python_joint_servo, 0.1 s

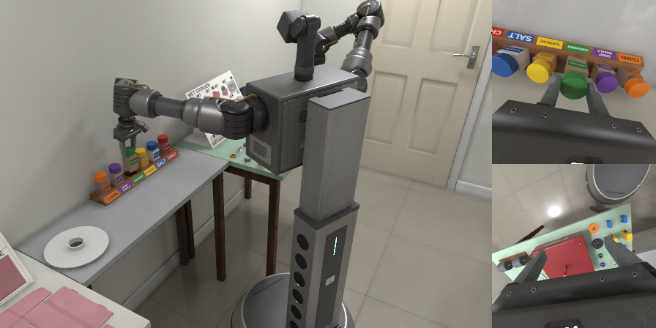R joints -35 130 32 137 -59 14 145, 371 -369 263, 0 0 -100, -31 95 0, 110. L joints 95 39 -107 67 -73 3 141, 638 421 150, 13 5 -99, -37 93 0, 46. Torso joints 755. Base. Camera -905 927 996, 70 -51 -51, -59 -81 0
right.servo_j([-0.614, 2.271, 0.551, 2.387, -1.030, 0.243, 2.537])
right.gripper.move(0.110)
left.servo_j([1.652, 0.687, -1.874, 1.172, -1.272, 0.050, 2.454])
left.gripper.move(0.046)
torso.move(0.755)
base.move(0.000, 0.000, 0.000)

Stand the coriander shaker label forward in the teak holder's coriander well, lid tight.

right.servo_j([-0.602, 2.268, 0.558, 2.390, -1.040, 0.257, 2.540])
left.servo_j([1.651, 0.652, -1.887, 1.089, -1.280, 0.068, 2.531])
left.gripper.move(0.032)
torso.move(0.750)
